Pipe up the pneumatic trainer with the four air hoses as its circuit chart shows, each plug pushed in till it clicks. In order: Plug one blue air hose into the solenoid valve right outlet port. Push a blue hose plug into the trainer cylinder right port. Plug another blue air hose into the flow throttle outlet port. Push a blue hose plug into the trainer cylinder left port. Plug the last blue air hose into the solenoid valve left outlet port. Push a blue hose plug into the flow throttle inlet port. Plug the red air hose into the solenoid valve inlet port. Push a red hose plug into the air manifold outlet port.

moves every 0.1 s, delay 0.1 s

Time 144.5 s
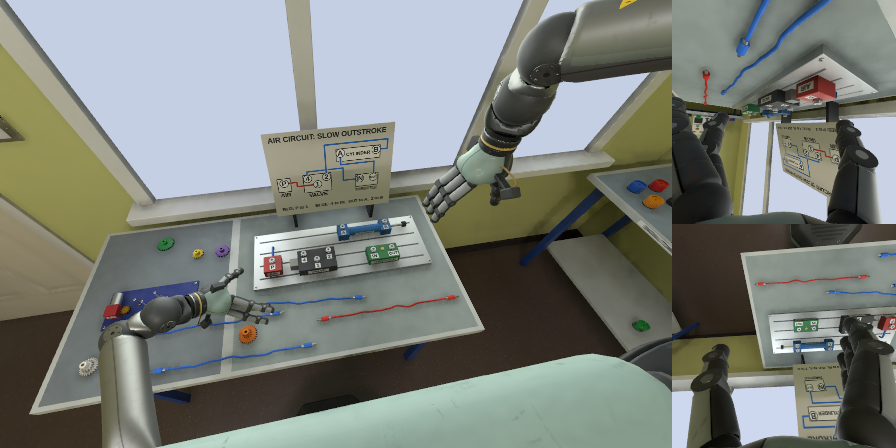C551 R568607350500600500401500483126t500425645i523574647m500574647r477574647e607500295 L437681337560559554434499575126t500574645i523397629m500427647r477397629e427636234

L494499498498503507500t500493500m500508500
L491499498498504510500t500491500m500510500e479496500
L489500498497506512500t500489500m500510500e472494500
L489501497496507513500t500491500m500510500e469492502
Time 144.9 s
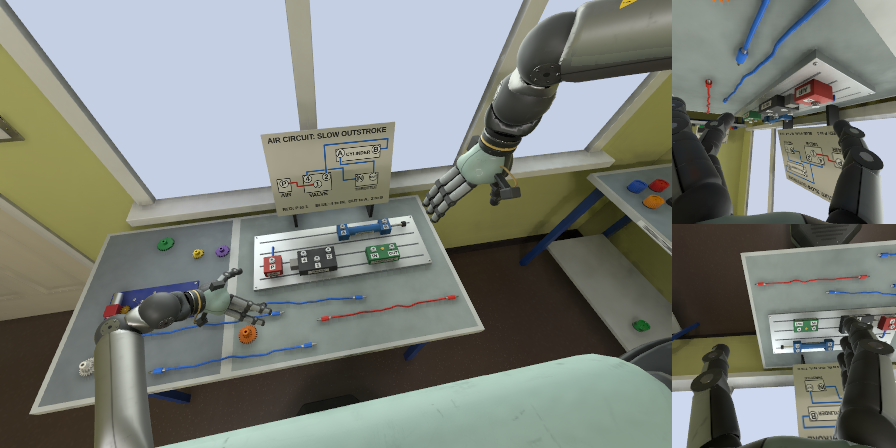C551 R568607350500600500401500483126t500425645i523574647m500574647r477574647e607500295 L434681337555567549438494578111t500566645i523397629m500437647r477397629e418635233

L490502498496507514500t500493500m500510500e470491505
L490503499496507514500t500494500m500511500e471490508
L490504498496508513500t500494499m500511499e472489511
L490504498495508512500t500493499m500511495e472487514
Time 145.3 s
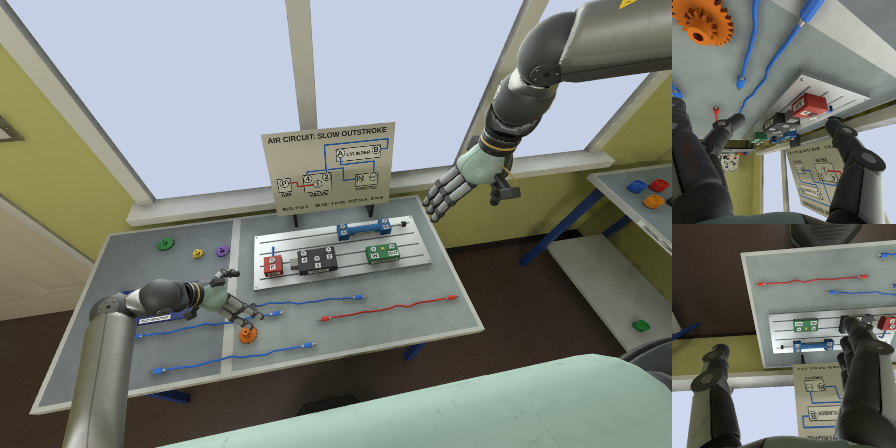C551 R568607350500600500401500483126t500425645i523574647m500574647r477574647e608500295 L430683336545580539448487585090t500557646i523397629m500450647r477397629e406630236

L490505497495508512500t500492499m500511490e474486517
L489506498495508512500t500492500m500511487e477485519
L490507498494509512500t500491497m500510489e479484521
L490508498494509511500t500491494m500510493e482484524
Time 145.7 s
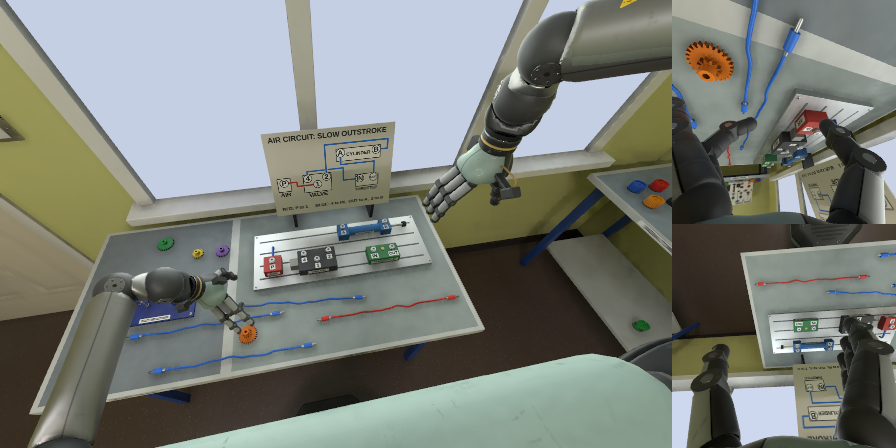C551 R568607350500600500401500483126t500425645i523574647m500574647r477574647e608500295 L425686335533590528462486591066t500549645i523397629m500466635r477397629e396624243

L490509498494509511500t500491491m500510497e485485525
L491510498493509511500t500491488m500506499e488485526
L490510498493509511500t500490489m500505500e491484528
L490511498493509511500t500490493m500504500e495485528
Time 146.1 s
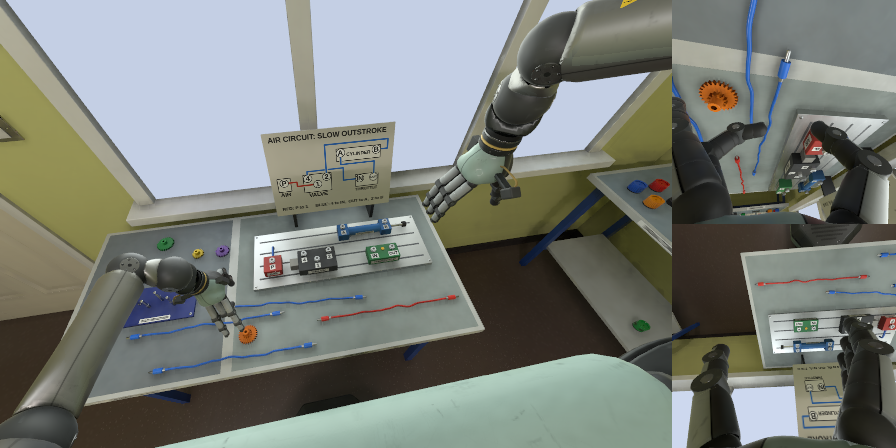C551 R568606350500600500401500483126t500425645i523574647m500574647r477574647e608500295 L421691335521597515477490597043t500536634i523397629m500475631r477397629e390618253

L490512498492509510500t500492497e498486529
L491513498492510510500t500493499m500502500e502486531
L491513499492509509500t500494500e504487530
L494510499494507507500t500498500
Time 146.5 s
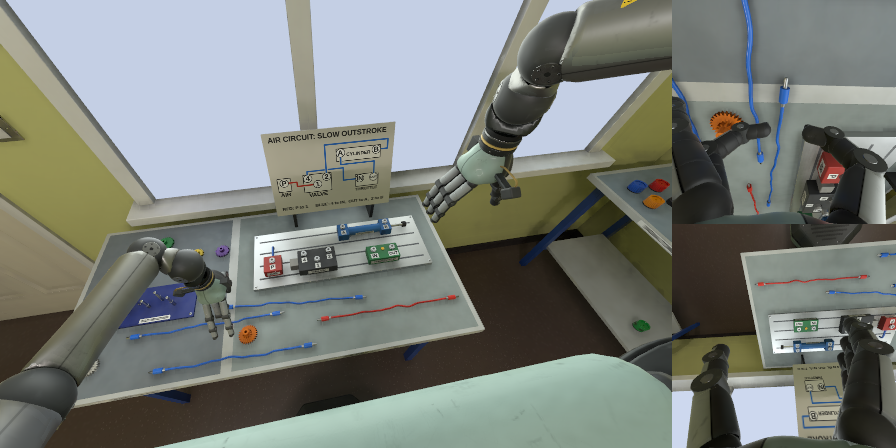C551 R568607350500600500401500483126t500425645i523574647m500574647r477574647e608500295 L416697334507600502492498600030t500527628i523397629m500479631r477397629e390612265

L495507498495505505500t500497499i500503503m500504498r500503503e505493518
L497503498t500499500i500499500m500501500r500500501
Li500500499m500501500
Lt500498500i500501501m500503499r500502501
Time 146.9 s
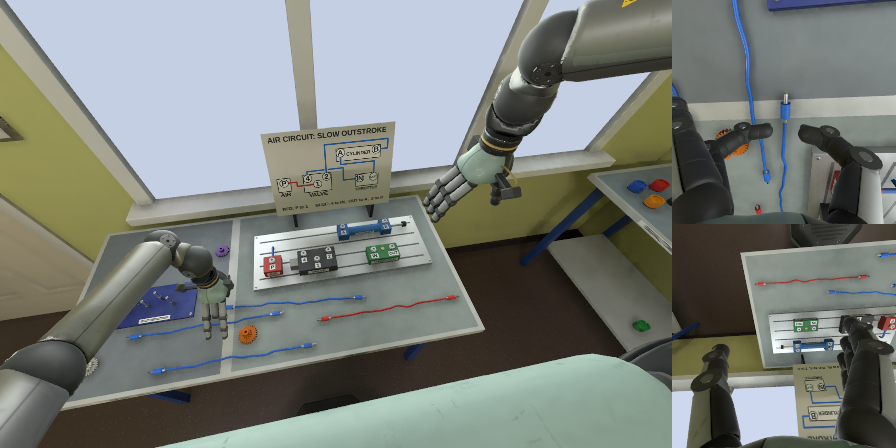C551 R568606350500600500401500483126t500425645i523574647m500574647r477574647e608500294 L414699334501600496498504600026t500524628i523398629m500481630r477398629e391610269

Lt500500501i500499499m500499500r500500499
L500500499500500501500t500498500m500501500
L500502499m500499501
L500505499t500497499i500499499m500503499r500496497
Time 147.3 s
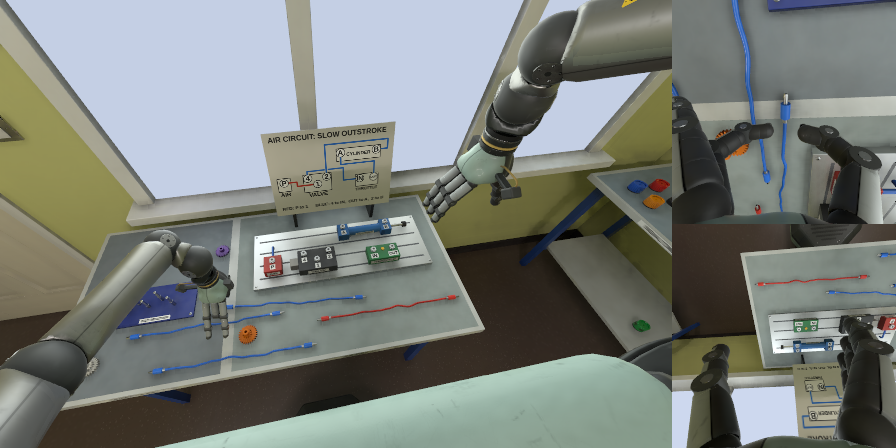C551 R568606350500600500401500483126t500425645i523574647m500574647r477574647e608500295 L414700334500600496498504600024t500523629i523399631m500481630r477402633e391610269

L500508498t500498500i500498498m500501501r500495496
L500510498501500500500t500499500m500501500
L500511498t500497499i500499499m500503499r500500499
L499512498t500500501i500497498m500500501r500499499
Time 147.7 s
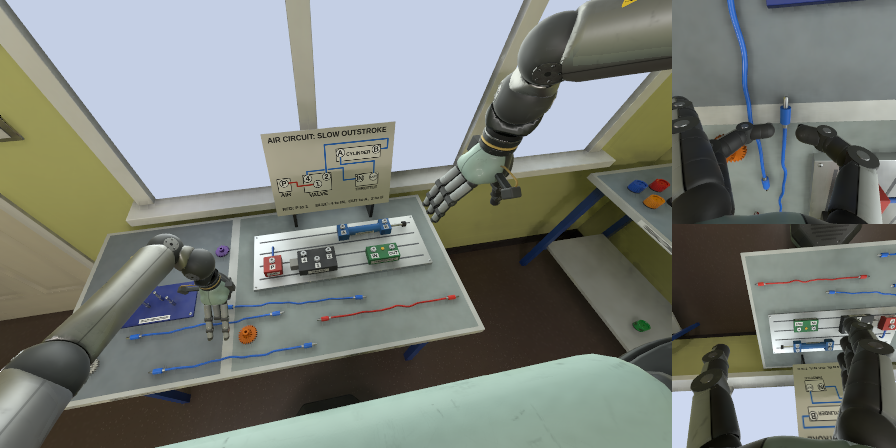C551 R568606350500600500401500483126t500425645i523574647m500574647r477574647e608500295 L414704333500600497498503600021t500521629i523400632m500483630r477398630e392611268

L499512498t500498500i500496497r500498498
L499511498i500497497m500498501
L500509498501500500500t500499500i500499499
L500506498i500499499
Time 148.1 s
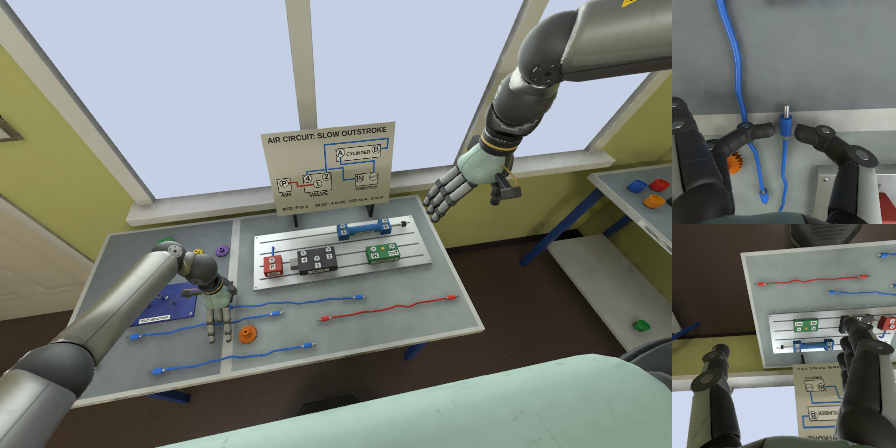C551 R568606350500600500401500483126t500425645i523574647m500574647r477574647e608500295 L414709333500600497498503600020t500520629i523398630m500483631r477400631e393612268

hold
L499500499
hold
Lr500497497
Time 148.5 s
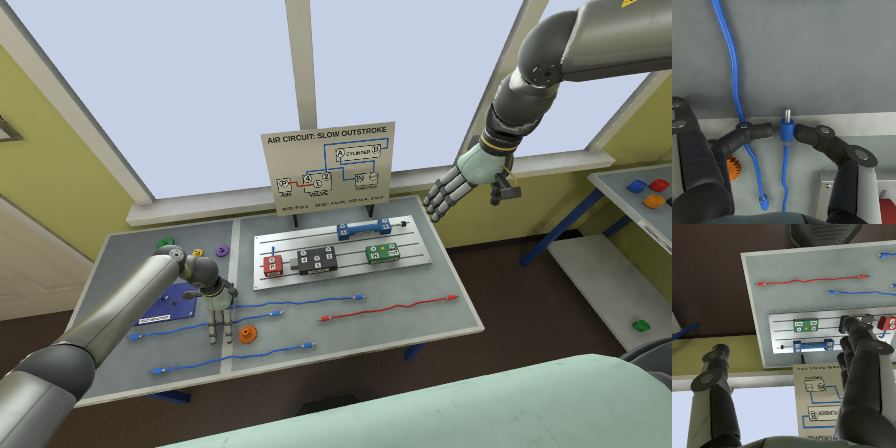C551 R568606350500600500401500483126t500425645i523574647m500574647r477574647e608500295 L414710333500600497498503600020t500519629i523398630m500482631r477400631e393612268

hold
Lt500499501i500499499m500502500r500498498
L500500500t500495501m500505500
Lm500505500
Lt500496500m500505500
Lt500497500m500505500r500497497
Lt500501499m500502498
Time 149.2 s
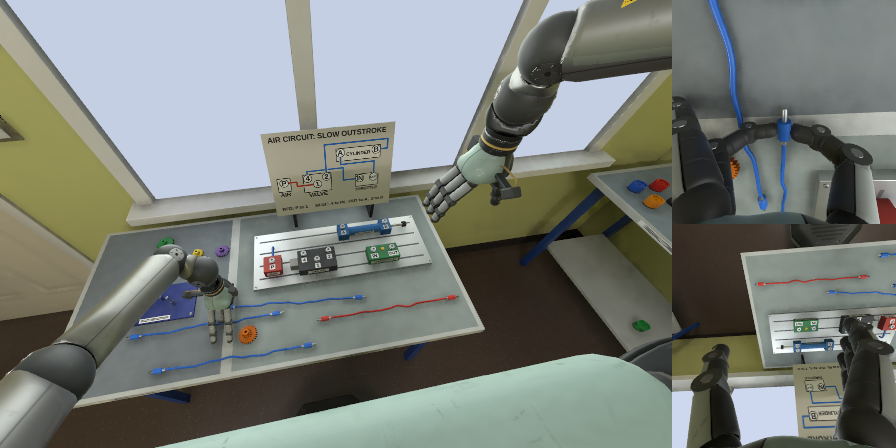C551 R568606350500600500401500483126t500425645i523574647m500574647r477574647e608500295 L414710333500600497498503600011t500515629i523399631m500487631r477400632e393612268

Lt500499498i500501501m500505496r500499499
L499500499t500498498i500505504m500506496r500503503
L499499499499500503500t500497499i500508506r500506505
L500498500499500506500t500497499i500507505m500505498r500507505
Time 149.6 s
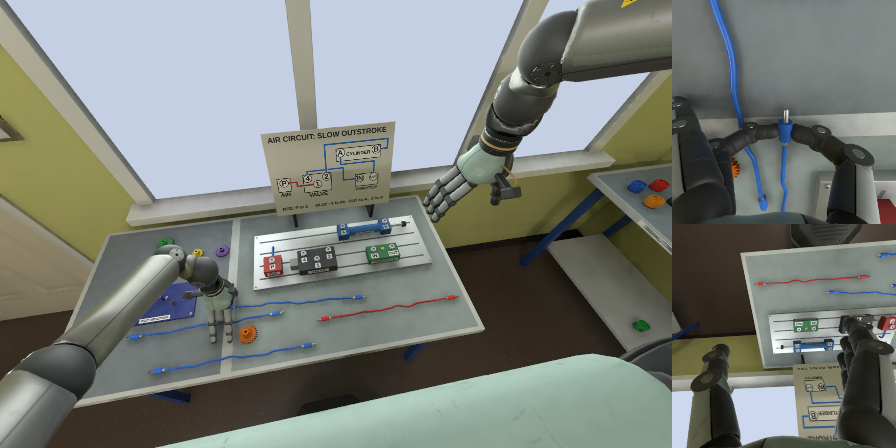C551 R568606350500600500401500483126t500425645i523574647m500574647r477574647e608500295 L413710333499600497498503600010t500516628i523402633m500488630r477402634e394612269

L501498500499501509500i500507505r500507505
L501498499498501510500i500507504
L500499499498500512500t500496498i500507504r500507505
L500499500498500513500i500507504m500505498
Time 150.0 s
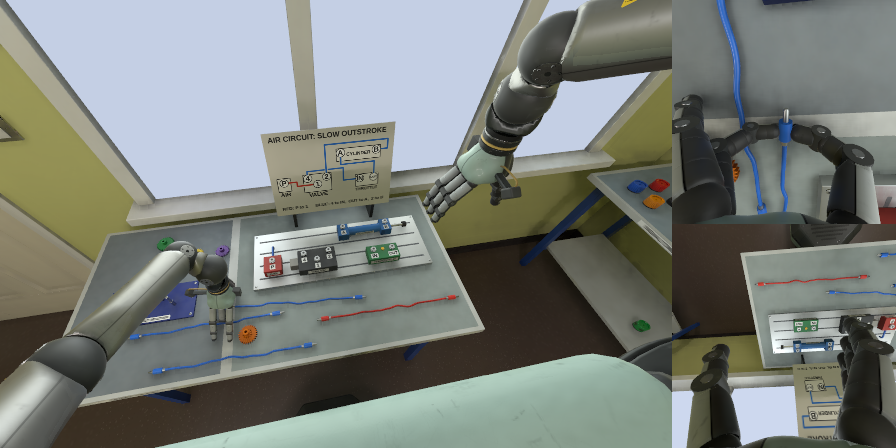C551 R568606350500600500401500483126t500425645i523574647m500574647r477574647e608500295 L413709333486599494498506600010t500516628i523411639m500488630r477406636e398612273

L500499499497501514500i500507504r500507504
L499499499498501514500i500507504r500506504
L499500499498502515500
L499500499498502515500t500497499i500504502r500507504
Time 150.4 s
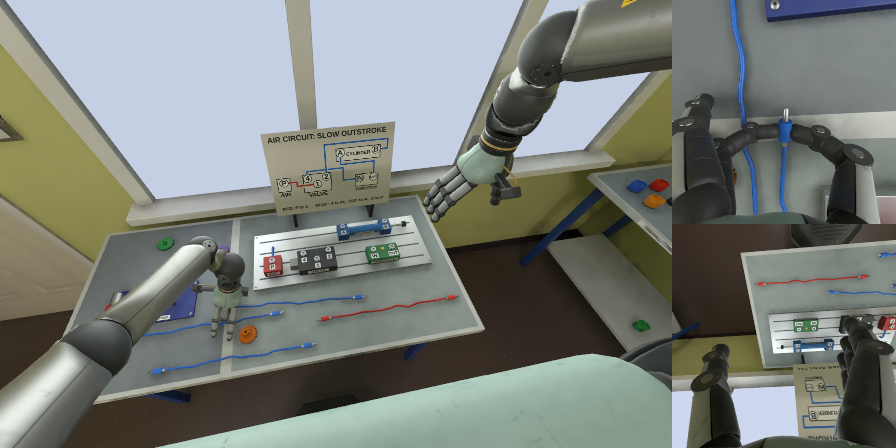C551 R568606350500600500401500483126t500425645i523574647m500574647r477574647e607500295 L413709333467594490498509600009t500515628i523419644m500488630r477408638e406612279

L500500498498502515500
L500500498498502515500t500497499m500505498
L499500499498502516500r500507504
L499500499499502515500m500505498r500507504
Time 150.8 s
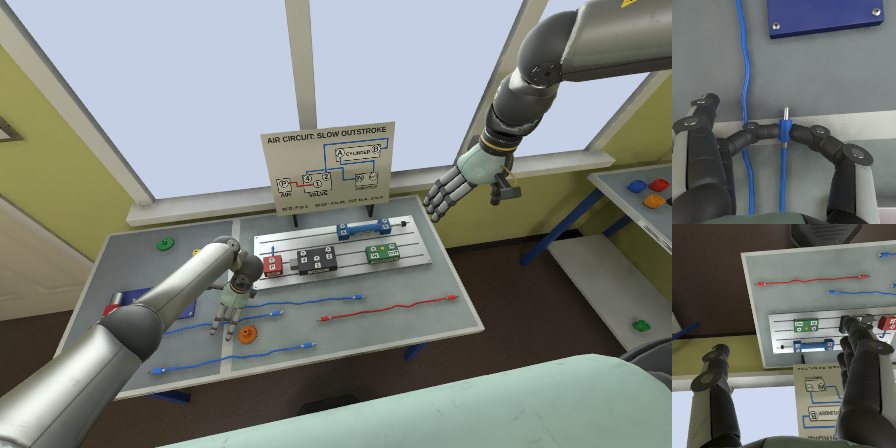C551 R568606350500600500401500483126t500425645i523574647m500574647r477574647e607500295 L412709333447584487498514599008t500515628i523422645m500489630r477410639e418612286

L499501498499502514500t500496499m500506498
L499501498499502514500
L499501498499502513500
L499501498500502511500
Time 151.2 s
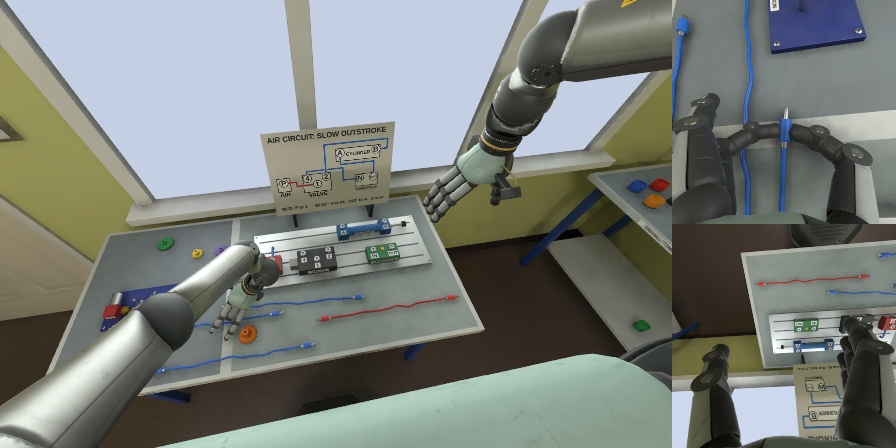C551 R568606350500600500401500483126t500425645i523574647m500574647r477574647e607500295 L412708333431571486498517599008t500514629i523422645m500489631r477411639e431611289

L498501498500502509500t500496498m500506497r500507504
L498501498500502508500
hold
L499500498501501502500
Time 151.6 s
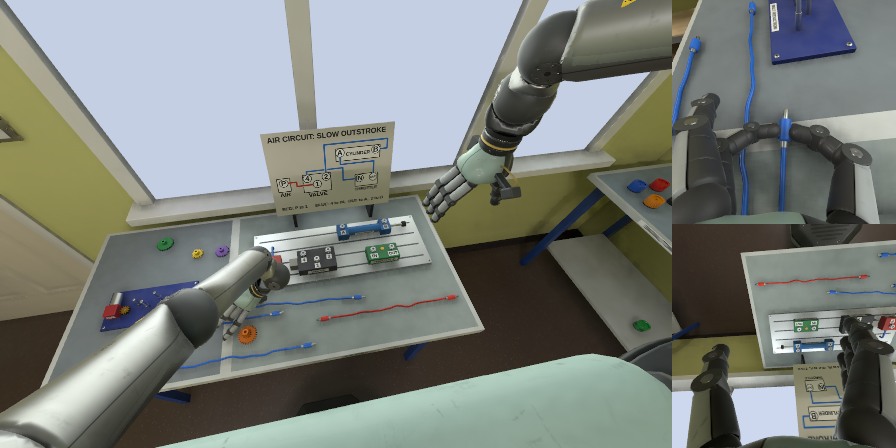C551 R568606350500600500401500483126t500425645i523574647m500574647r477574647e607500295 L412708333422561487498518598008t500514629i523422645m500489631r477412640e437611290

hold
L499501498r500507504
L499501498501500499500t500497498m500505497r500505503
L499501498502499496500t500499499m500502499r500502501
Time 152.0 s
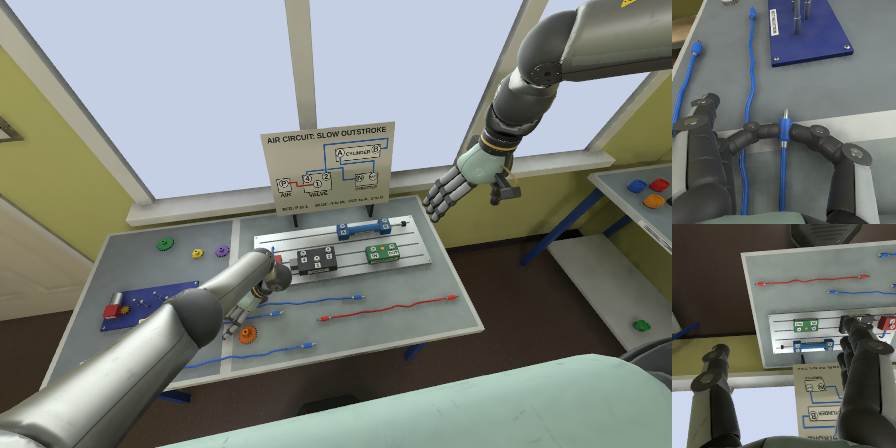C551 R568606350500600500401500483126t500425645i523574647m500574647r477574647e607500295 L412708333422561487498518598008t500514629i523422645m500489631r477413641e438611290

L499500498502499494500t500501500m500499500r500499500
L499500498503499491500
L499500498503498489500t500502500m500498500
L499500498503497488500r500499499
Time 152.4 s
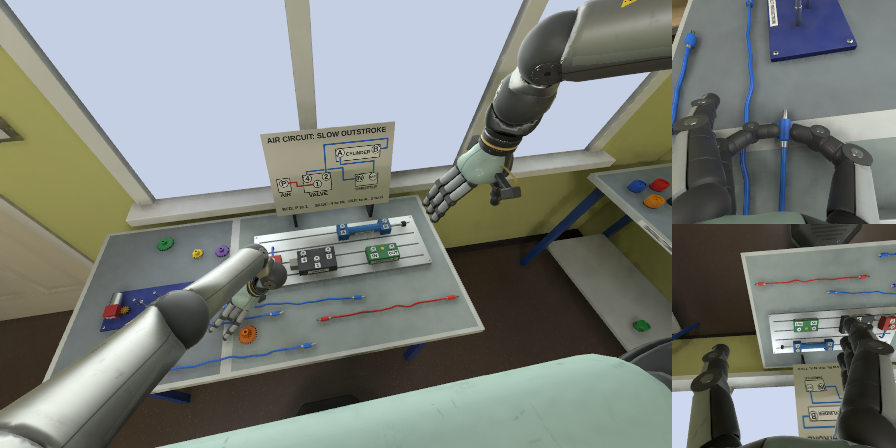C551 R568606350500600500401500483126t500425645i523574647m500574647r477574647e607500294 L412708333430570488498516599010t500515629i523422645m500488631r477411640e429611289

L500500497502497487500t500504500m500497500
L500500497502498487500t500506500i500492496m500493500r500499499
L499500498503498486500t500504500i500486492r500492494
L499500499503498485500i500483489r500489491
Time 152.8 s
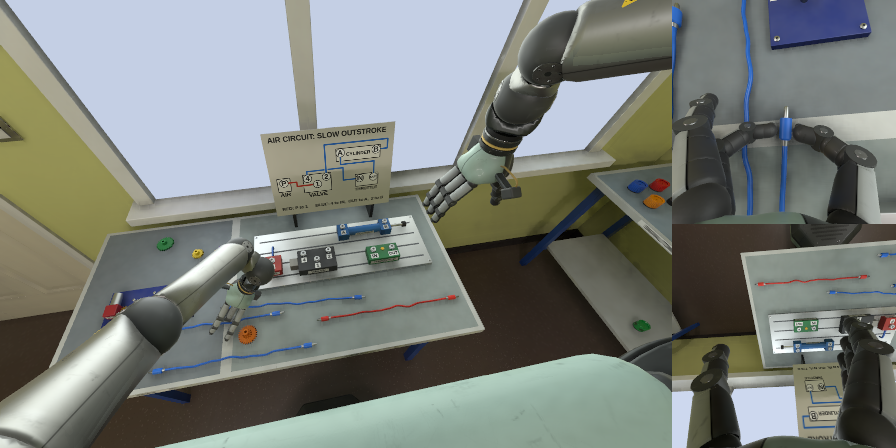C551 R568606350500600500401500483126t500425645i523574647m500574647r477574647e607500294 L412708333445582488498513599020t500520629i523415642m500482631r477408637e418612285

L498499499503498485500i500487491r500489491
L499499499503498485500i500489492r500494495
L499500498504498485500i500492494
L499500499504499485500
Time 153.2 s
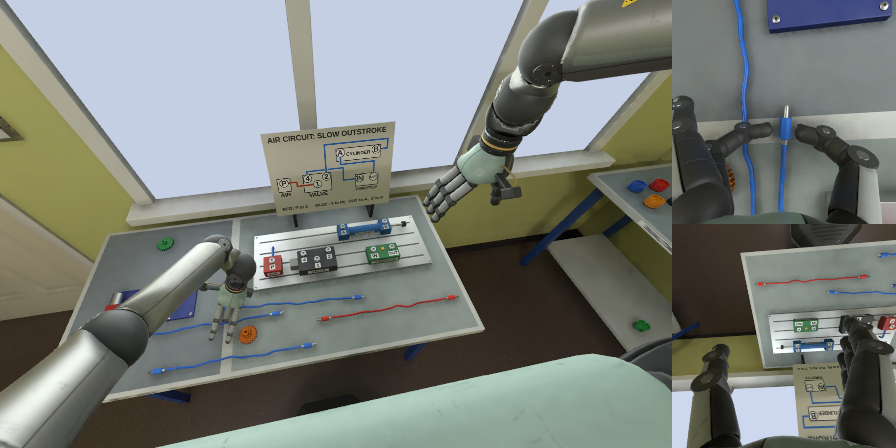C551 R568606350500600500401500483126t500425645i523574647m500574647r477574647e608500294 L413709333464593491498509600023t500521629i523399631m500481631r477398629e406612279

L499500499503499485500
L500500499503499486500
L500500499503499487500
L499500499503500488500
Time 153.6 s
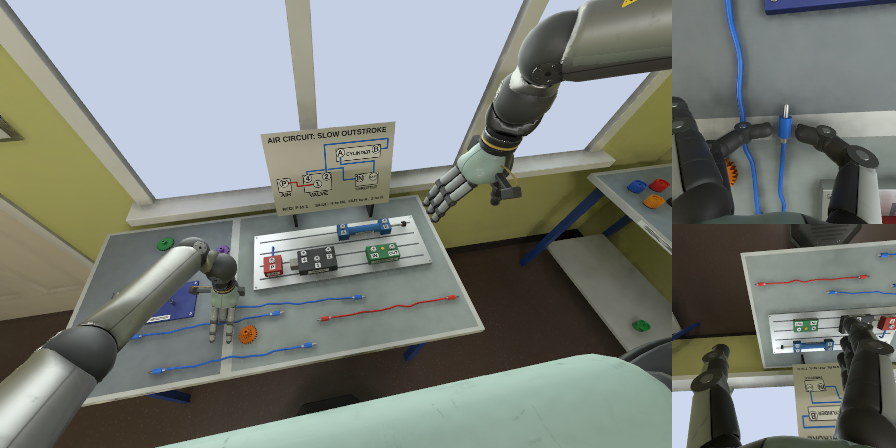C551 R568606350500600500401500483126t500425645i523574647m500574647r477574647e608500295 L413709333484599494498506600023t500521629i523398629m500481631r477398629e397611273

L499500500503500489500
L500501499502499490500
L500502498501499492500
L500501498501500495500
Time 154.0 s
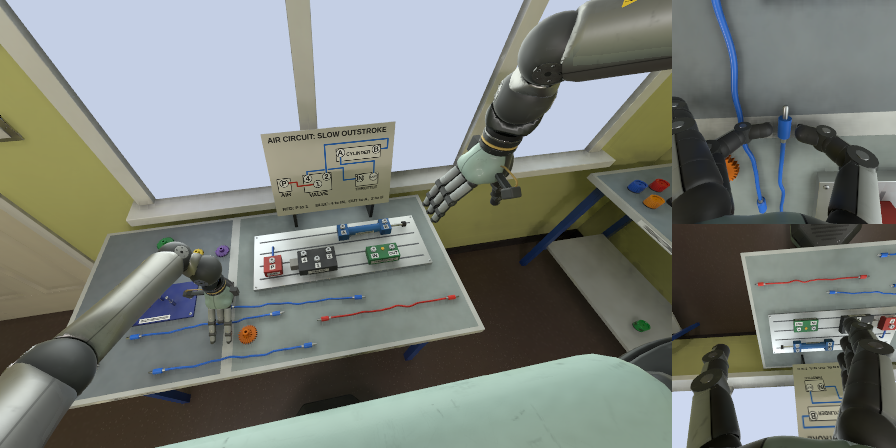C551 R568606350500600500401500483126t500425645i523574647m500574647r477574647e608500295 L414710333499600497498503600023t500521629i523398629m500481631r477398629e393611270

L499500499
hold
hold
L498500499t500499500m500502499
L497501499t500495500m500506499
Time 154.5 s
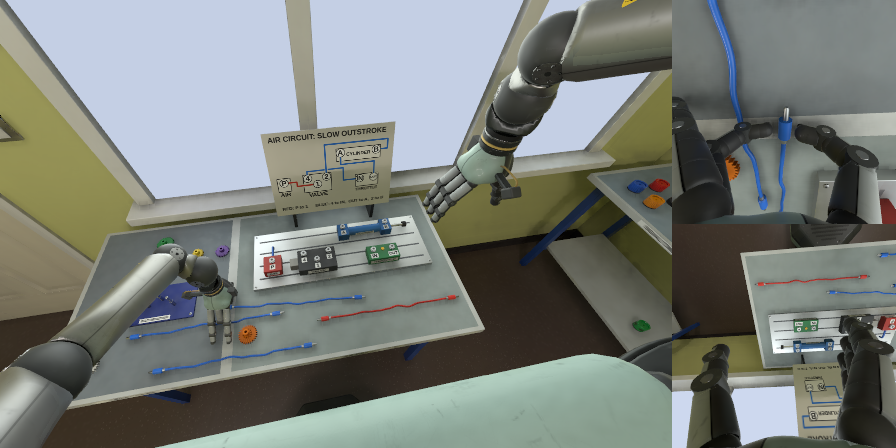C551 R568606350500600500401500483126t500425645i523574647m500574647r477574647e608500295 L413710333500600498498502600022t500520629i523398629m500481631r477398629e392611269

Lm500505500
Lm500504500
Lt500502501m500501500
Lt500496498i500502501m500510495r500503503
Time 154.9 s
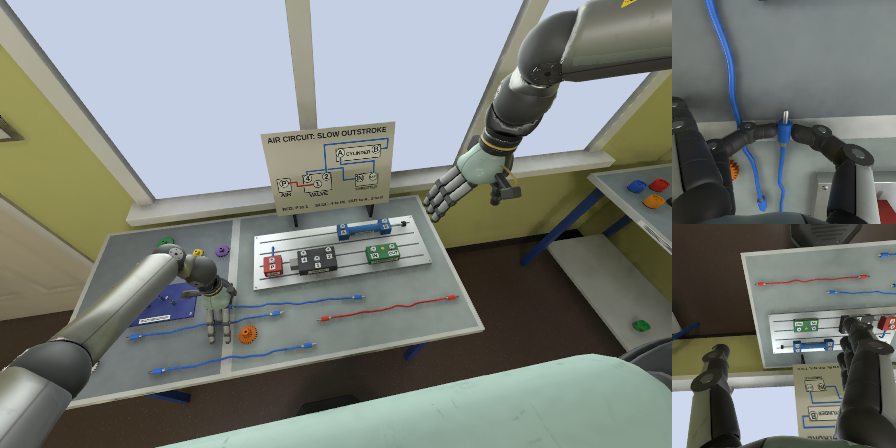C551 R568606350500600500401500483126t500425645i523574647m500574647r477574647e608500295 L413710334500600498498502600013t500517628i523398629m500486630r477398629e392611269

Lt500491495i500505504m500517490r500506505
Lt500490494i500506505m500516490r500506505
Lt500491496i500506505m500512494r500506505
Lt500493498i500506505m500509496r500506505
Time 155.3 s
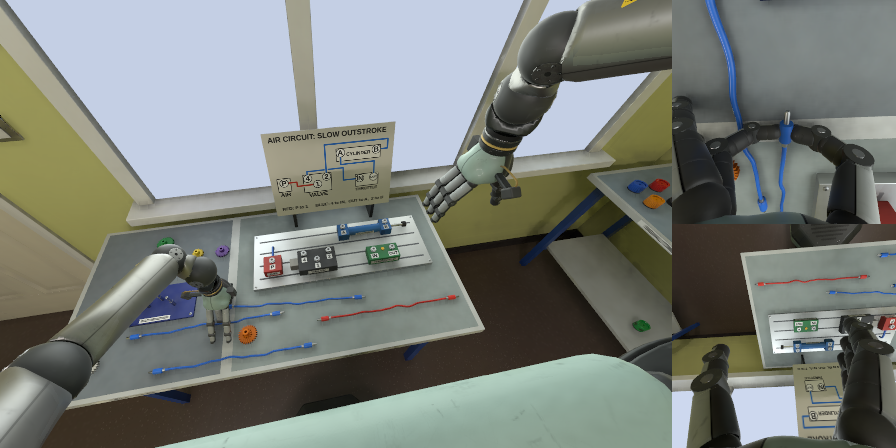C551 R568606350500600500401500483126t500425645i523574647m500574647r477574647e608500295 L413710333500600497498503600008t500515627i523402633m500490629r477402633e392611269

Lt500495498i500506505m500507497r500506505
Lt500497499i500506505m500505498r500506505
Li500494495m500504498r500494495
Li500490491m500505498r500490491
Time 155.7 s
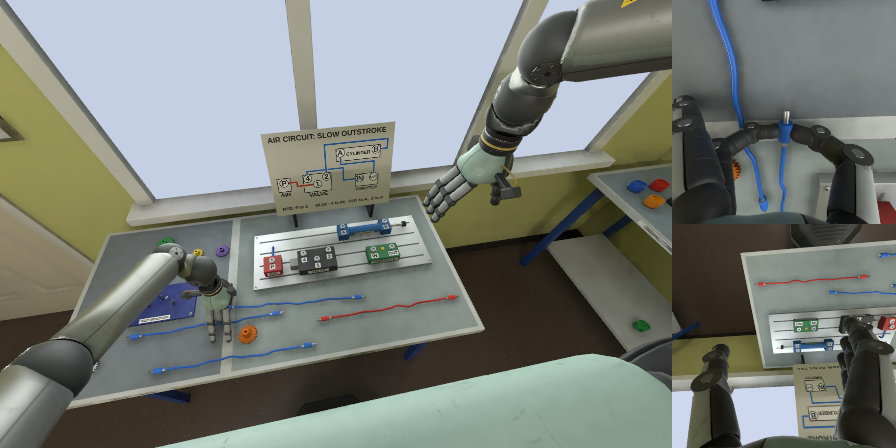C551 R568606350500600500401500483126t500425645i523574647m500574647r477574647e608500295 L413710333500600496498504600009t500515628i523403634m500489630r477403634e392611270

hold
L499500499i500495495m500506497
Lt500498499i500501500r500499500
Li500502502r500502502
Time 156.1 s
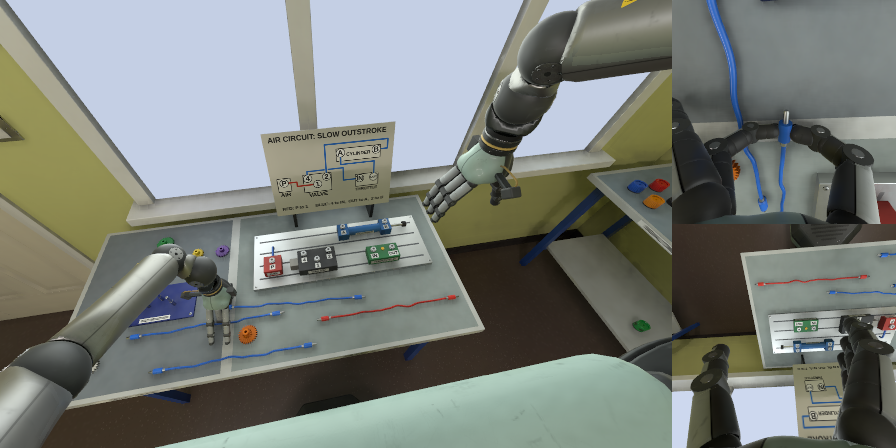C551 R568606350500600500401500483126t500425645i523574647m500574647r477574647e608500295 L413710333500600497498503600009t500515628i523396628m500488630r477395627e392611269

Li500502502
hold
L500500499
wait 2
L500499499499500503500
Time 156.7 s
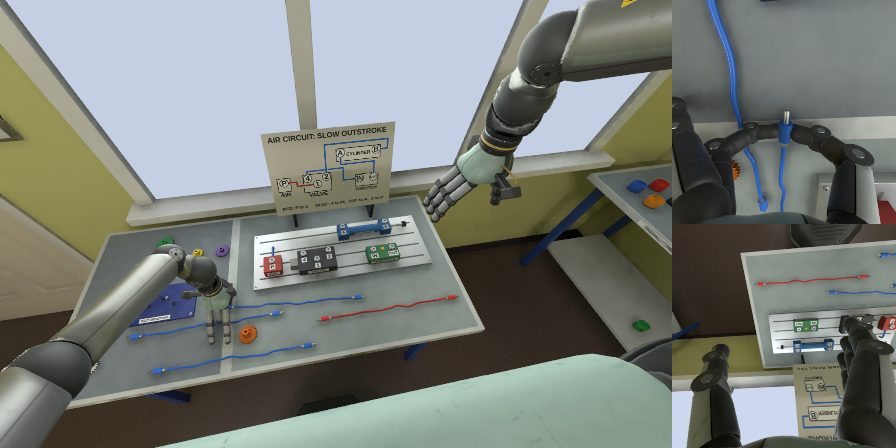C551 R568606350500600500401500483126t500425645i523574647m500574647r477574647e608500295 L413710333500600497498503600009t500515628i523398629m500488630r477397629e392611269

L500498499499500507500
L500498500499501509500e512502508
L500498499498501510500
L501498498497500511500
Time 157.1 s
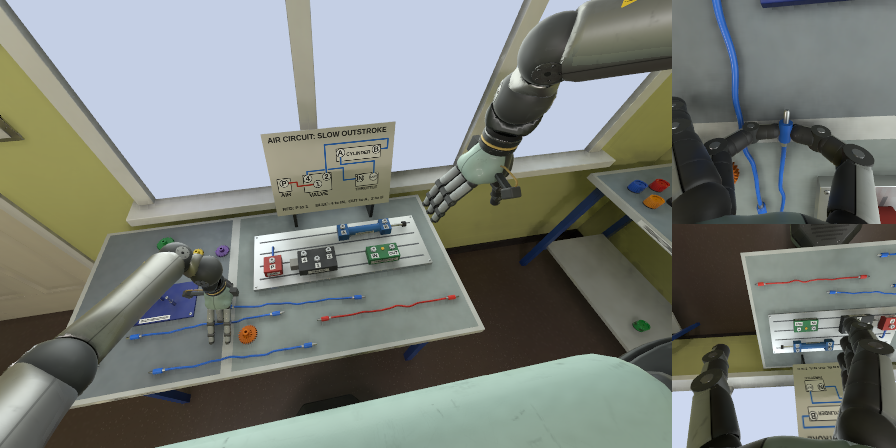C551 R568607350500600500401500483126t500425645i523574647m500574647r477574647e608500295 L412710333490599496498504600009t500515628i523398629m500489630r477397629e396612271

L500498499497500513500
L500498499497501514500
L500498500497501514500
L500499499497501514500
